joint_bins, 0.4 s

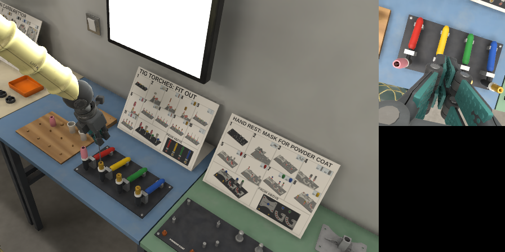R joints 168 2 -15 132 18 -19 -31, 579 -339 231, 31 0 -95, 0 -100 0, 2. Torso joints 622. Base. Camera 21 -1010 1026, 66 39 -64, 57 -81 10

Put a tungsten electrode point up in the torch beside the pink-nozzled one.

126 129 129 129 128 131 128 0 128 128 128 128
